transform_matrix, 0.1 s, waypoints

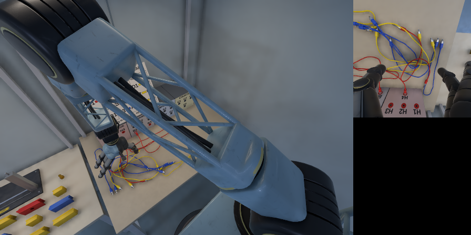R 648 183 155, 0 0 -100, 6 100 0, 135, tips 0 -80 176, 30 125 157, 0 78 178, -30 125 157. Camera 142 217 952, 51 -42 -75, -64 -77 0
matrix: -0.998 0.059 0.000 0.648 0.059 0.998 0.003 0.183 0.000 0.003 -1.000 0.155; gripper: 0.135; thumb: 0.000 -0.080 0.176; index: 0.030 0.125 0.157; middle: 0.000 0.078 0.178; ring: -0.030 0.125 0.157

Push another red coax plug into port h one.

matrix: -0.998 0.059 0.000 0.647 0.059 0.998 0.003 0.183 0.000 0.003 -1.000 0.156; gripper: 0.116; thumb: 0.000 -0.070 0.176; middle: 0.000 0.067 0.178; ring: -0.030 0.125 0.156
